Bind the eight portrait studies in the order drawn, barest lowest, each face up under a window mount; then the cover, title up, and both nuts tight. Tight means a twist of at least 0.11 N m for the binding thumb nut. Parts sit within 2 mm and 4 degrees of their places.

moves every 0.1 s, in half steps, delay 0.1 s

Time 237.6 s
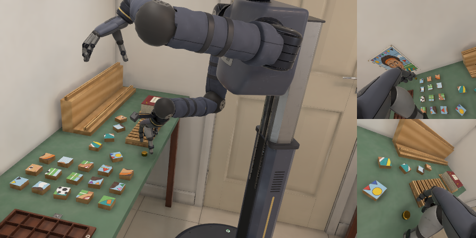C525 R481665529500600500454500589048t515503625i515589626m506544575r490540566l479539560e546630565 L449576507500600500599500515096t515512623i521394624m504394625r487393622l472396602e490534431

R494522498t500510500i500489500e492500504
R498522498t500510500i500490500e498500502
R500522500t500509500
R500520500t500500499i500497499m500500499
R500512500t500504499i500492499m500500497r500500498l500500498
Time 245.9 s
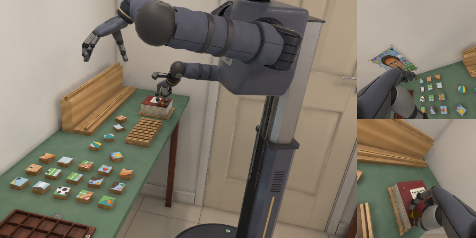C525 R494657619500600500454500589001t503534625i528555624m507545568r490542561l478540555e585610612 L449576507500600500599500515096t515512623i521394624m504394625r487393622l472396602e490534431

Rt508505499i497496498
Rt509505499i496497498
Rt510505499i495497498l501500501
Rt511506498i494497498
Rt511507498i494496498r500500501
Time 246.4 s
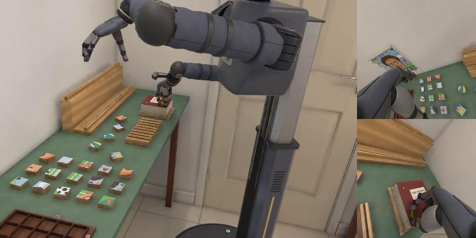C525 R494657619500600500454500589006t507531625i524558625m507545569r490542561l479540556e585610612 L449576507500600500599500515096t515512623i521394624m504394625r487393622l472396602e490534431

Rt510508498i495495498
Rt508509498i496493498m500500501
Rt504501499i497500500
Rt502499500i498503500
Rt501496500i499505500
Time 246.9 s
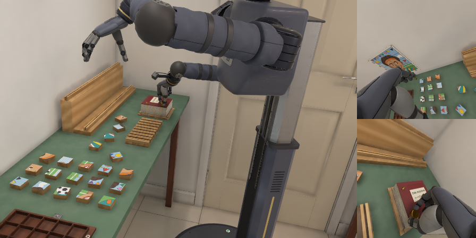C525 R493657619500600500454500589010t517529625i516562625m507545570r490542562l479540556e585610612 L448576507500600500599500515096t515512623i521394624m504394625r487393622l472396602e490534431

Rt499497500i501504500
Rt493498500i506502500
Rt487502500i512497500
Rt485506500i513494500
Rt491508499i509493499
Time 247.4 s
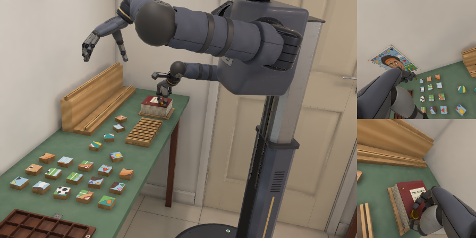C525 R493657619500600500454500589013t508526625i525564625m507545570r490542562l479540556e585610612 L448576507500600500599500515096t515512623i521394624m504394625r487393622l472396602e490534431

Rt499508499i502493499
Rt505509499i497492498
Rt507509499i495491498
Rt507507500i496495499
Rt507506499i496497499
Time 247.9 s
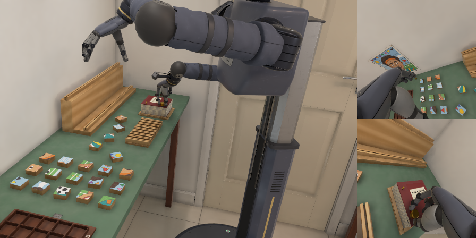C525 R494657619500600500454500589002t504533625i528555624m507545570r490542562l479540556e585610612 L449576507500600500599500515096t515512623i521394624m504394625r487393622l472396602e490534431

Rt508506499i496497499
Rt509506498i495497498
Rt510506498i495497498
Rt510507498i494497498
Rt510508498i495495498
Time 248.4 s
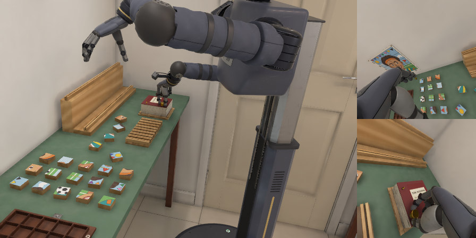C525 R493657619500600500454500589007t509530625i522559625m507545570r490542562l479540556e585610612 L449576507500600500599500515096t515512623i521394624m504394625r487393622l472396602e490534431

Ri496494498
Rt507509498i498494498
Rt503499500i498502500
Rt501496500i498505500
Ri499505500
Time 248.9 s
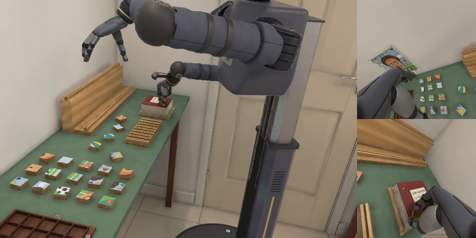C525 R493657619500600500454500589009t518529625i516561625m507545570r490542562l479540556e585610612 L448576507500600500599500515096t515512623i521394624m504394625r487393622l472396602e490534431

Rt495497500i504503500
Rt489500500i510500500
Rt485504500i513496500
Rt487507500i511494500
Rt495508499i505493499
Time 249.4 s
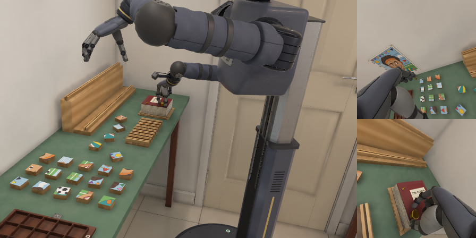C525 R493657619500600500454500589011t505528625i527563625m507545570r490542562l479540556e585610612 L448576507500600500599500515096t515512623i521394624m504394625r487393622l472396602e490534431

Rt502509499i498492499
Rt507509499i495491498
Rt508507500i495494499
hold
Rt508506499i497497499
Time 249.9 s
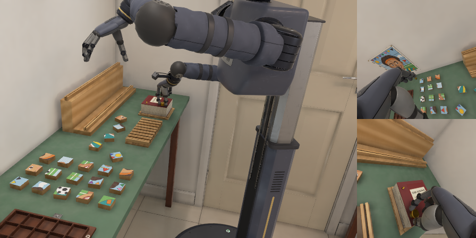C525 R494657619500600500454500589002t504533625i527555624m507545570r490542562l479540556e585610612 L449576507500600500599500515096t515512623i521394624m504394625r487393622l472396602e490534431

Rt508506498i496497498
Rt510506498i495498498
Rt510506498i494497498
Rt510507498i494496498
Rt509508498i495495498
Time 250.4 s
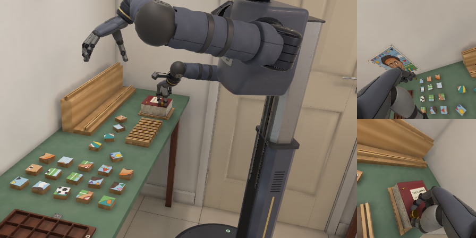C525 R493657619500600500454500589007t511530625i521559625m507545570r490542562l479540556e585610612 L448576507500600500599500515096t515512623i521394624m504394625r487393622l472396602e490534431

hold
Rt503500499i498501500
Rt501497499i499504500
Rt501495500i499505500
Rt497496500i501504500
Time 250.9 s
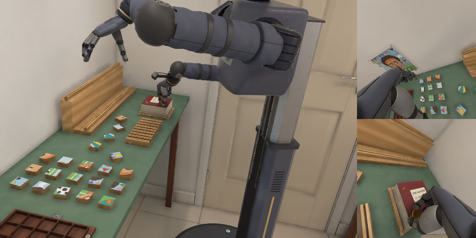C525 R493657619500600501454500589010t518528624i516563625m507545570r490542562l479540556e585610612 L448576507500600500599500515096t515512623i521394624m504394625r487393622l472396602e490534431

Rt491499500i507501500
Rt486503500i512497500
Rt486506500i513494500
Rt493507500i508493500
Rt500508500i501493499
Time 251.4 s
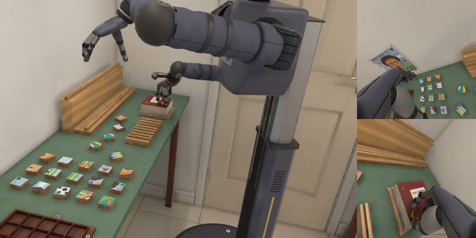C525 R493657619500600500454500589009t503529625i529561625m507545570r490542562l479540556e585610612 L448576507500600500599500515096t515512623i521394624m504394625r487393622l472396602e490534431

Rt506509499i496492498
R500500500t507510499i495492498
Rt507507499i496496499
Rt507506499
Rt508505499i496498499
